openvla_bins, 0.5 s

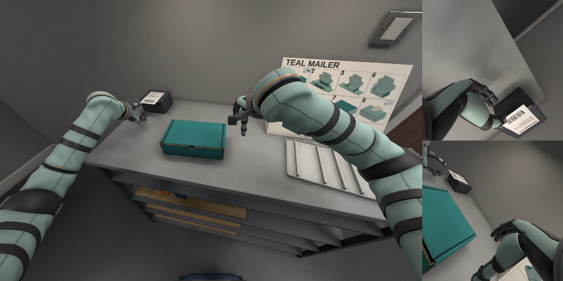R 88 -61 442, -3 54 84, -14 -84 53, 70, tips 10 -7 104, 17 76 105, 3 76 105. L -306 -139 619, 11 -64 76, -9 -76 -64, 28, tips 13 -19 105, 18 -59 105, 3 -60 105. Base. Head 0 31. Camera 1267, 0 -70 -72

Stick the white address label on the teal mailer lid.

128 128 128 128 128 128 221 128 128 128 128 128 128 128 128 128 130 122 140 146 127 152 88 128 128 128 128 128 128 128 128 128 128 128 128 128 128
